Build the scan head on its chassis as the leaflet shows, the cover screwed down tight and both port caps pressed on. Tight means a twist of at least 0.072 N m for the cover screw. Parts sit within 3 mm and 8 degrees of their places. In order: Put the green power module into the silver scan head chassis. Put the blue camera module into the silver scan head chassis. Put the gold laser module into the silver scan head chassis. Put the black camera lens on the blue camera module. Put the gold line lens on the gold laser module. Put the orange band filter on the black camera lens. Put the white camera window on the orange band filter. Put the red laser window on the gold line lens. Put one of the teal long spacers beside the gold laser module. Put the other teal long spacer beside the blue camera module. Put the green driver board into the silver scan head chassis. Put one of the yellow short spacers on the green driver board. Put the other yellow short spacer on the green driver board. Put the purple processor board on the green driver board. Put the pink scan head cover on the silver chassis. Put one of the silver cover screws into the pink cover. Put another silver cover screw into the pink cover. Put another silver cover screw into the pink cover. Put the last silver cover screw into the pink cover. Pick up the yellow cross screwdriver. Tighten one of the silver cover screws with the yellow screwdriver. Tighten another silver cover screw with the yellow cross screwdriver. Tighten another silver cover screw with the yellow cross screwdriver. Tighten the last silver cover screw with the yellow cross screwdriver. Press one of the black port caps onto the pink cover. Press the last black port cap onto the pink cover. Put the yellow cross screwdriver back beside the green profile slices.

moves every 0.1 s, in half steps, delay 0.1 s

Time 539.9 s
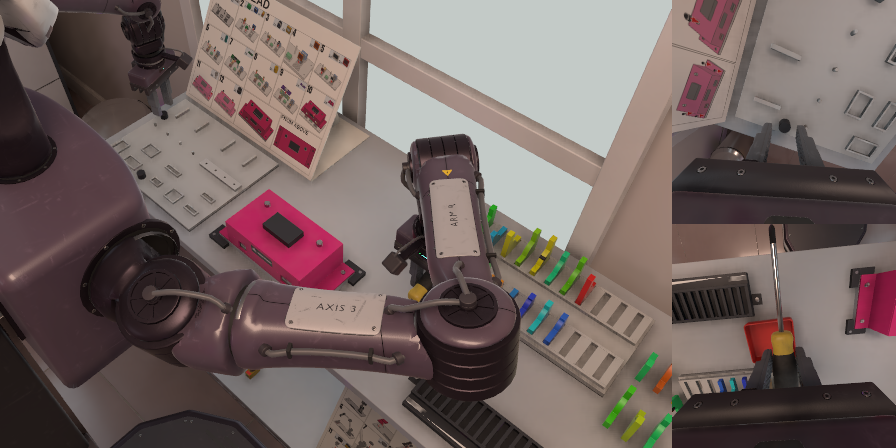C550 R535725399501600500427500568030e529638326 L399752542499600499456499410032e356647491

R500500496 L500496496
R499498498500500500500
hold
hold
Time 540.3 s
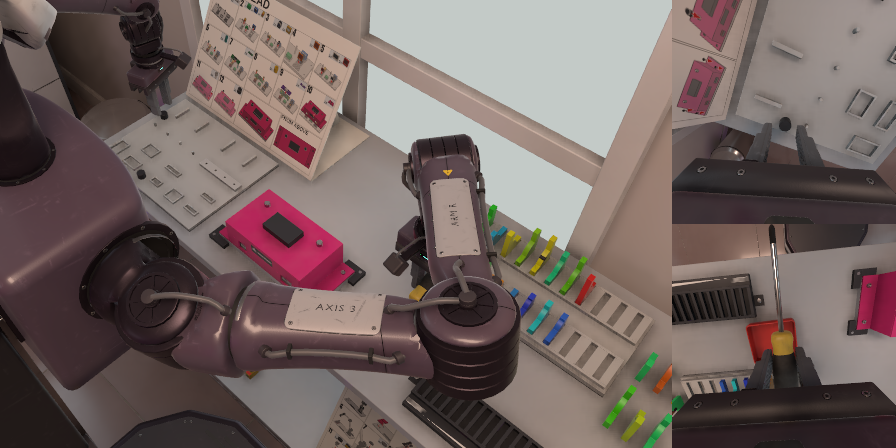C550 R535725399500600500427500568030e529638327 L399752542500600500457500410032e356647491

hold
hold
R499500494 L500496496
L502496495
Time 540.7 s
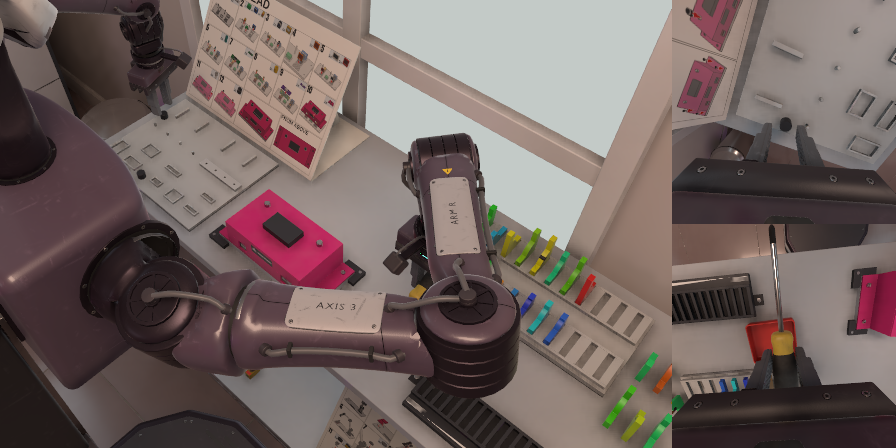C550 R535725399500600500427500568030e529638327 L399752542500600500457500410032e356647491

hold
R501498497
hold
L498500496
L497508495
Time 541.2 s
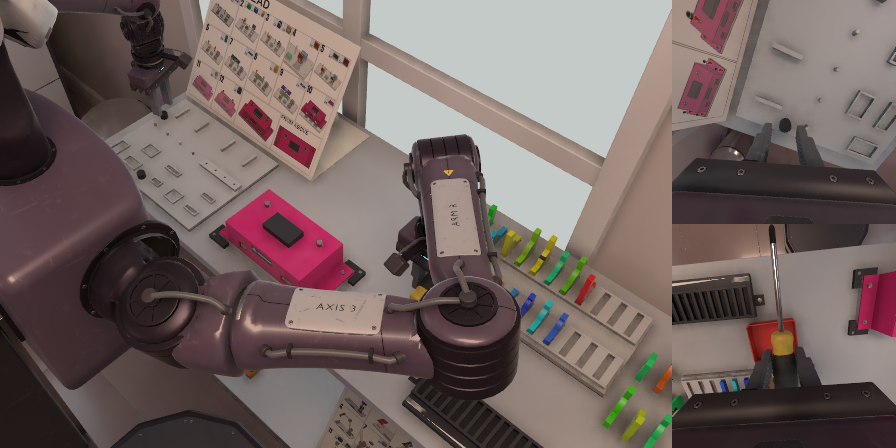C550 R536725398500600500427500568030e529638327 L400752542500600500457500410032e356647491

L495516496
L496518497
L498518496
L501510497
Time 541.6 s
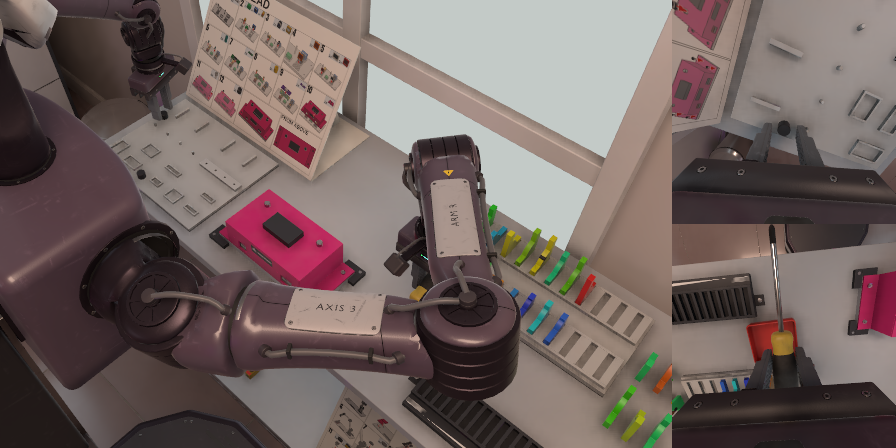C550 R536725398500600500427500568030e529638327 L399756541500600500457500410032e357648492

L499502498
hold
L498498496502500499468
hold
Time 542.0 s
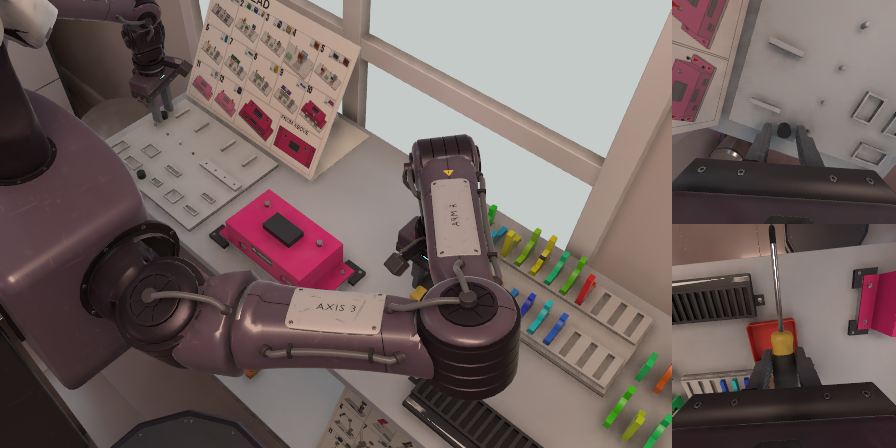C550 R536725398500600500427500568030e529638327 L399757541500600500457500410032e357649492

L499498498500500500500
hold
hold
hold
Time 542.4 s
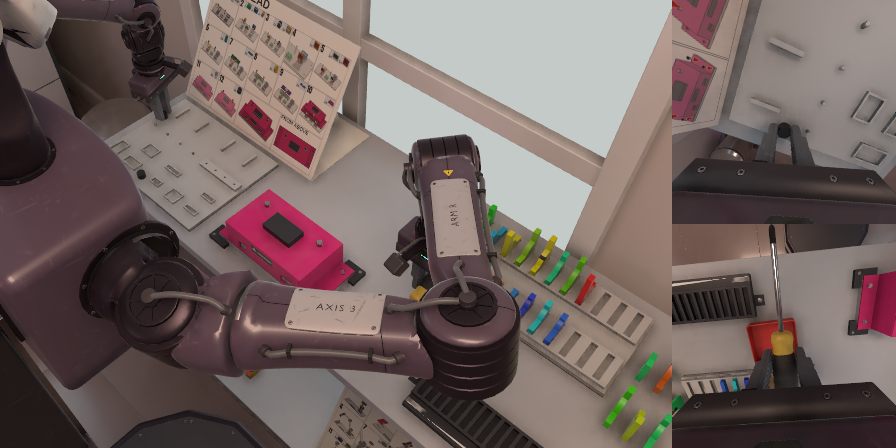C550 R536725398500600500427500568030e529638327 L399757541500600500457500410017e357649492

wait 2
L506474490
L516452475
L540452447
L561464420
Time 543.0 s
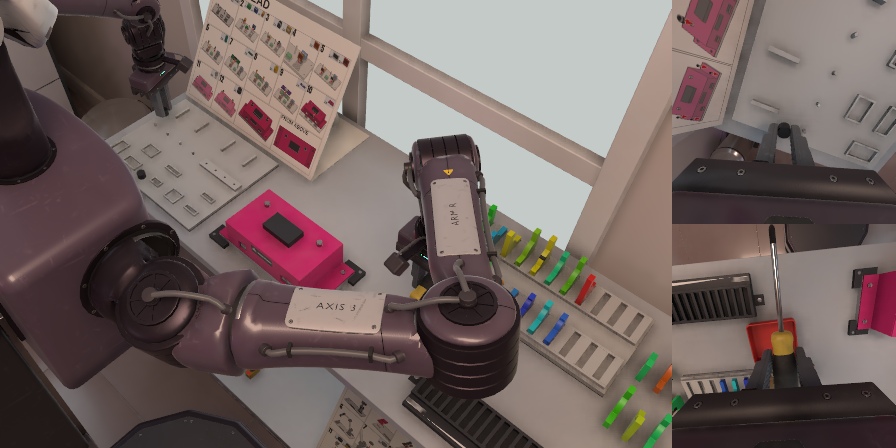C550 R536725399500600500427500568030e529638327 L401752539500600500457500410017e355647491

L575470403500502500500
L585474396
L588476392498502501500
L585476391498502501500e556486511
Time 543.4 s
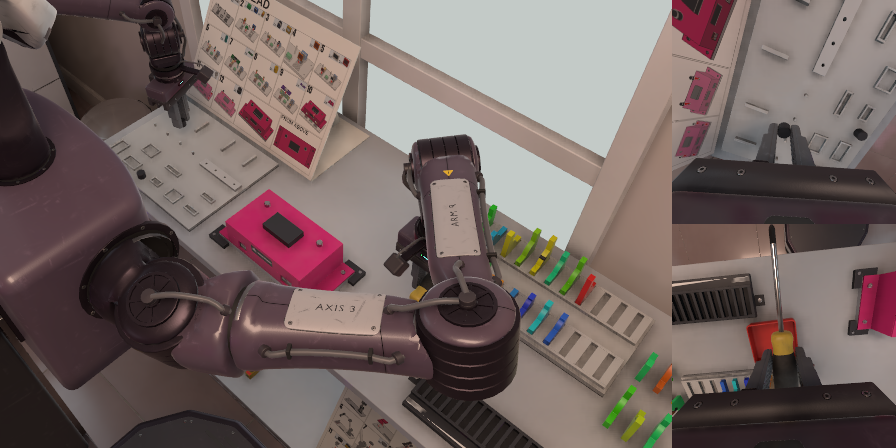C550 R536725398500600500427500568030e529638327 L417745520500600501456501410017e355645491

L585476391e562482510
L583474392500502500500
L583474392
L585476391499502498500
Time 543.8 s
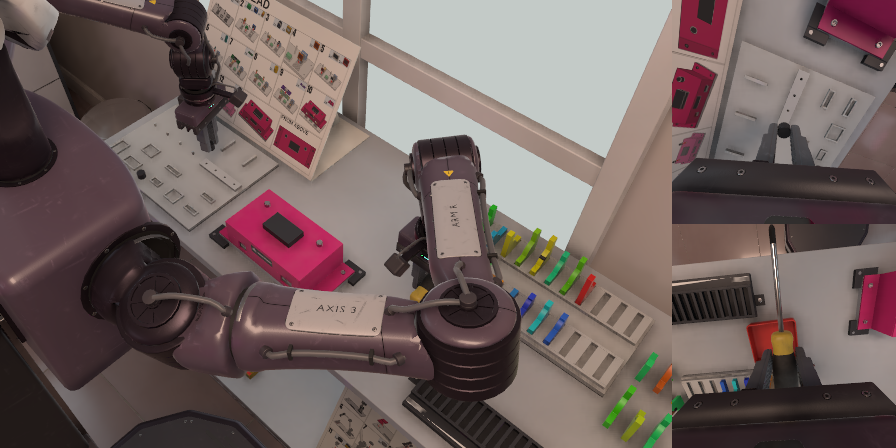C550 R536725398500600500427500568030e529638327 L436740496500600501455500411017e367642493

L584482394
L584486394497502499500e610484485
L579498401498502501500e612480477
L568506414500502500500e597496473
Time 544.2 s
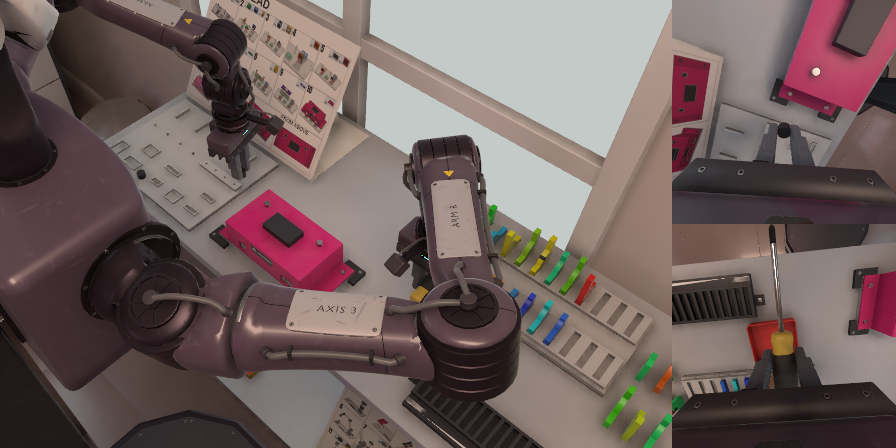C550 R536725398500600500427500568030e529638327 L454736473500600500453500411017e388640492

L543506441e565502477
L522498468e532502488
L505494488
hold
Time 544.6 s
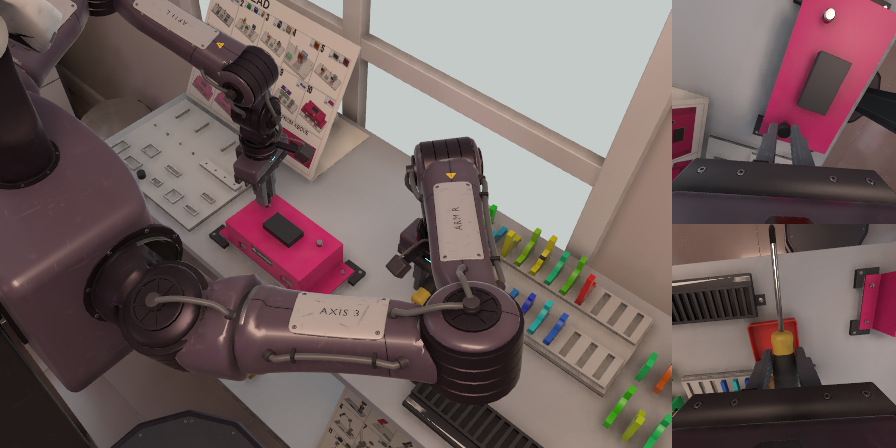C550 R536726398500600500427500568030e529638327 L466737459499600500453500412017e403639487

hold
hold
hold
hold
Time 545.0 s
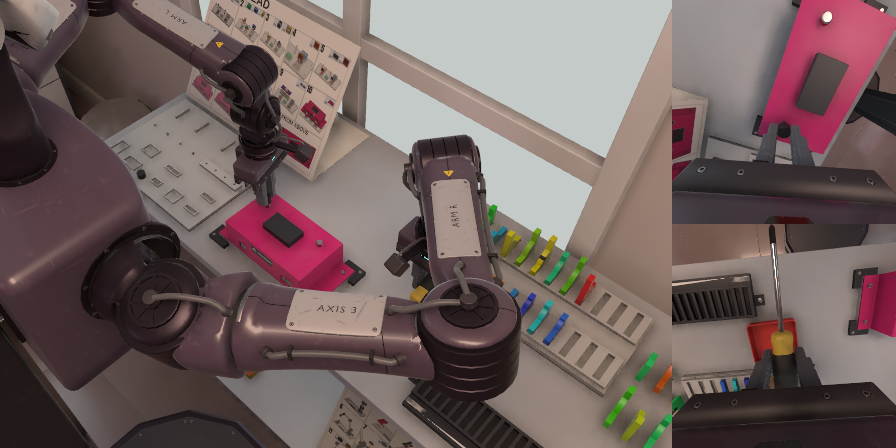C550 R536725398500600500427500568030e529638327 L466737459500600500453500412017e403639487

L496500502
R494496501 L496500505
hold
hold
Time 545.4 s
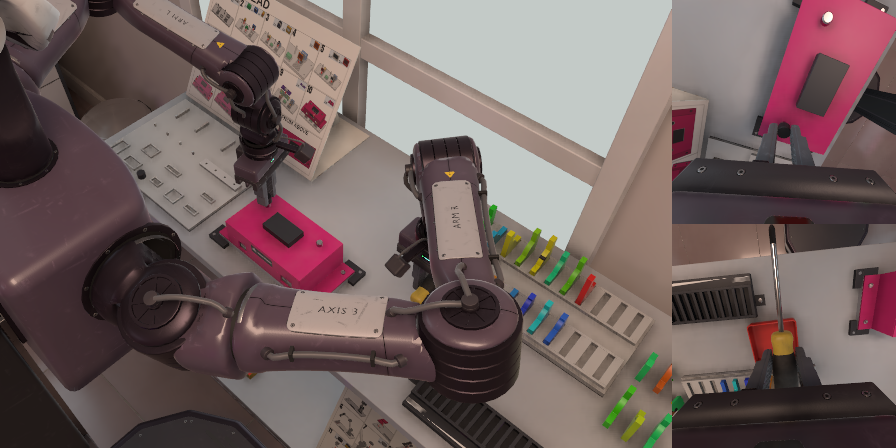C550 R536725398500600500427500568030e529638327 L466737459500600500453500412017e403639487

hold
hold
L496500497501502497500
R497498499 L496504497
L496506500
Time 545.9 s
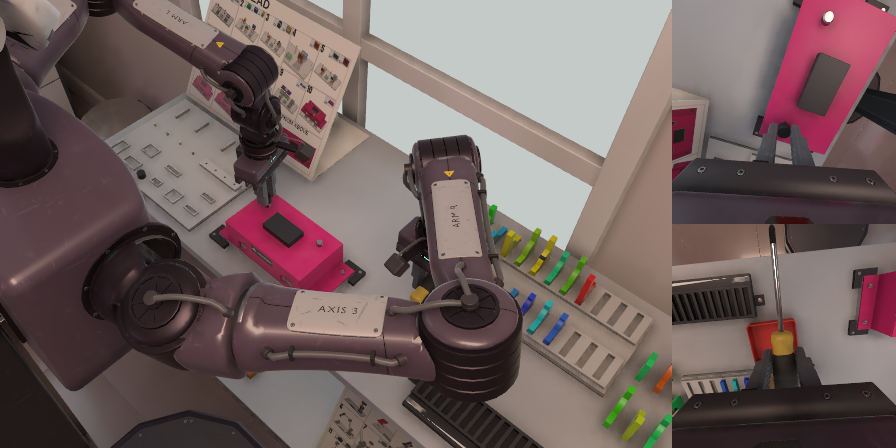C550 R536725398500600500427500568030e529638327 L466737459500600500452500412017e403639487

L496508502
L496510502
L497512499
L497512499
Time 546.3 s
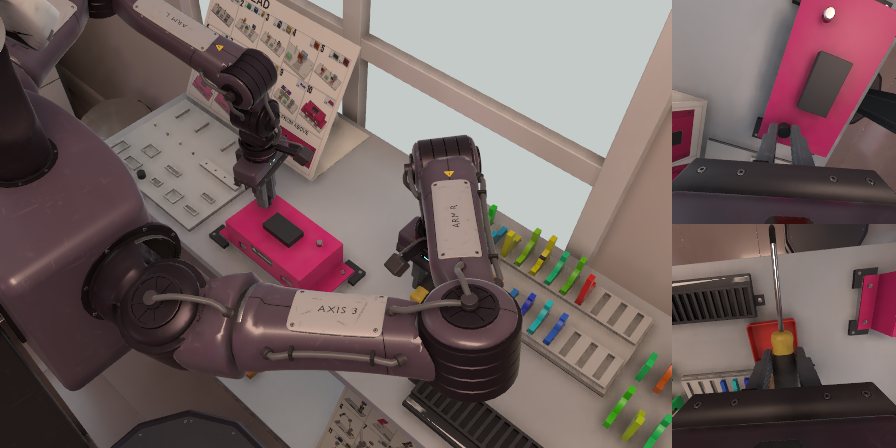C550 R536725398500600500427500568030e529638327 L465739459501600500452500412017e403640487

L497510499
L497510499
hold
hold
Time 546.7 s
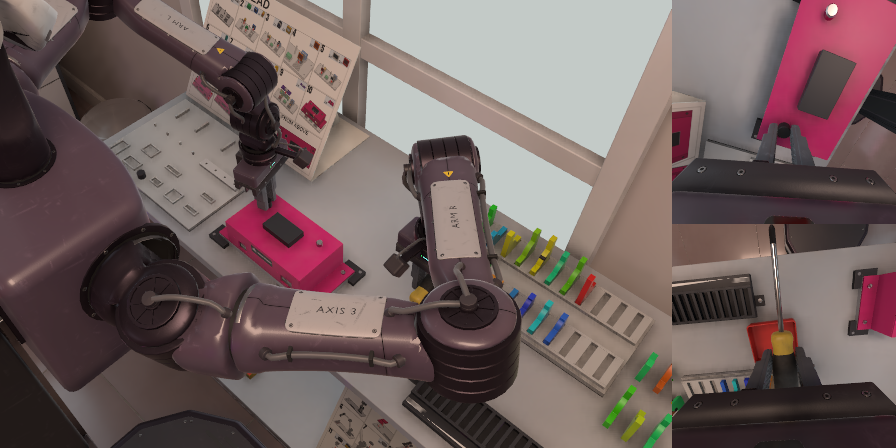C550 R536725398500600500427500568030e529638327 L465740459501600500452501412017e404641487

hold
hold
R498498501
hold
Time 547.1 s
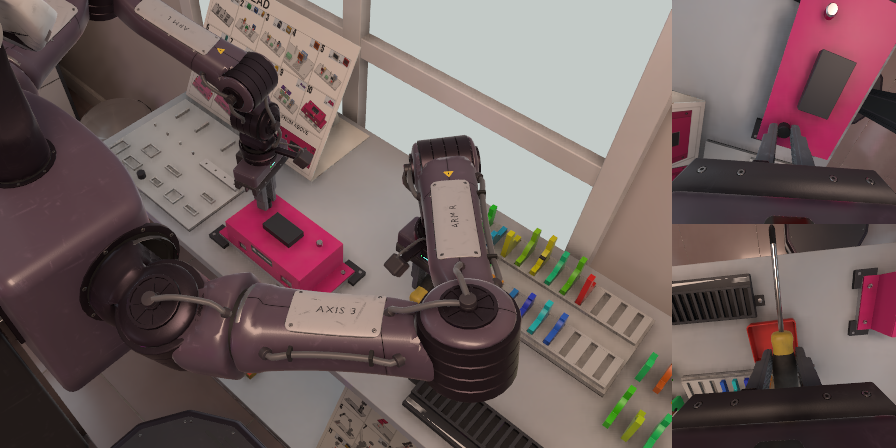C550 R536725398500600500427500568030e529638327 L465740459500600500452500412017e404641487

hold
R498498501 L497500499
L497494499
L497492499
hold
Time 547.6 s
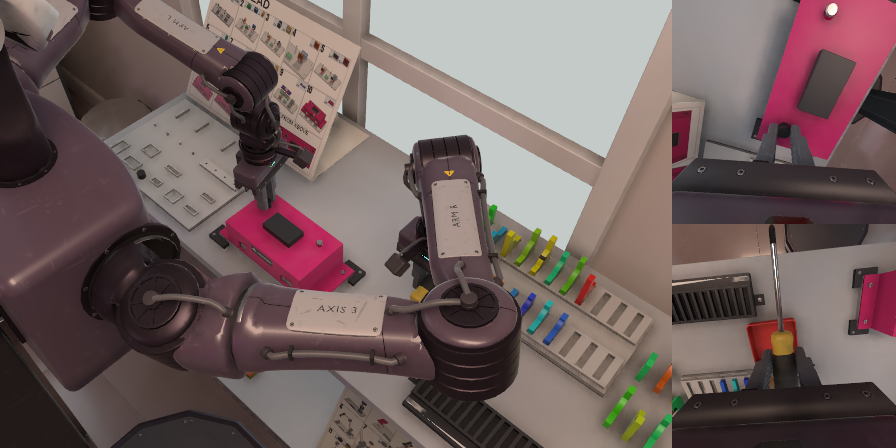C550 R536726399500600500427500568030e529638327 L465740459500600500452500412017e403641487

hold
hold
hold
R495496498
hold
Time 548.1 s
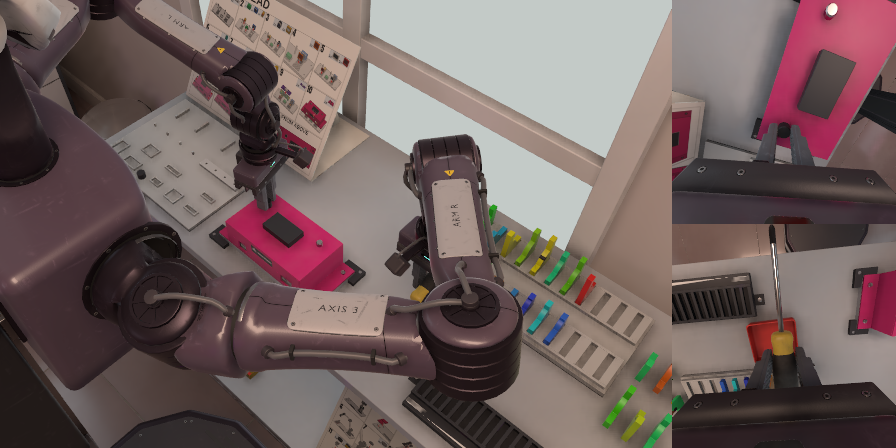C550 R536725399500600500427500568030e529638327 L465740459500600500452500412017e403641487

hold
hold
L497494499
L497498499500500500510
L497498499500500500507
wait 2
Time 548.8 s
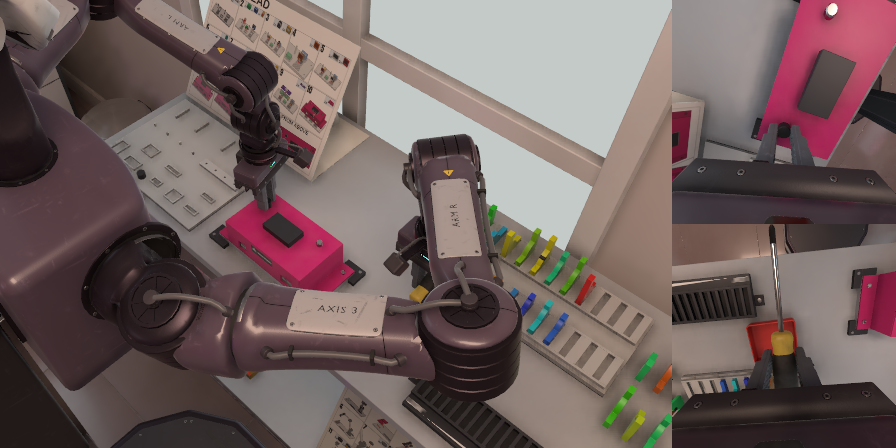C550 R536725398500600500427500568030e529638327 L465740459500600500452500412022e403641487

hold
hold
hold
hold
hold
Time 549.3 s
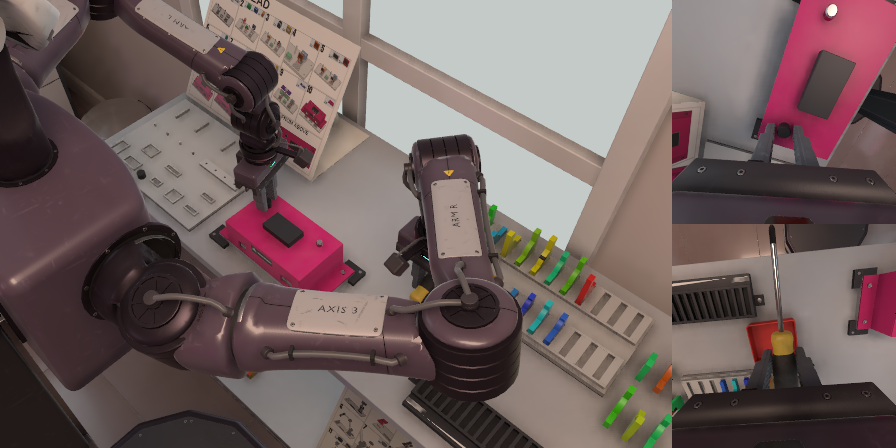C550 R536725398500600500427500568030e529638327 L465740459500600500452500412024e403641487

L487478505
R497498499 L473458512
L439466530500498500500
L405488544500498500508
